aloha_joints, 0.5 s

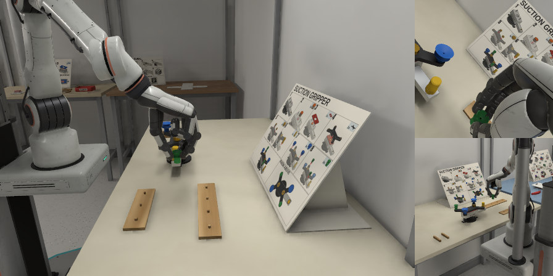R joints 44 3 117 31 60 -110, 497 -233 971, 5 0 -100, 93 37 4, 12, tips 22 47 176, 34 81 177, 8 81 178, -14 61 79, -31 60 72. Torso joints 455. Base. Camera 559 -977 1253, 3 95 -31, 100 -4 -2
[0.774, 0.046, 2.047, 0.542, 1.052, -1.924, 0.09, 0.022, 0.047, 0.176, 0.034, 0.081, 0.177, 0.008, 0.081, 0.178, -0.014, 0.061, 0.079, -0.031, 0.060, 0.072, 0.455, 0.000, 0.000, 0.000]

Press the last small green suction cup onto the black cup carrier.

[0.634, -0.197, 2.244, 0.464, 1.203, -2.012, 0.00, 0.023, 0.067, 0.170, 0.032, 0.071, 0.174, 0.008, 0.070, 0.173, -0.014, 0.062, 0.079, -0.030, 0.059, 0.073, 0.455, 0.000, 0.000, 0.000]
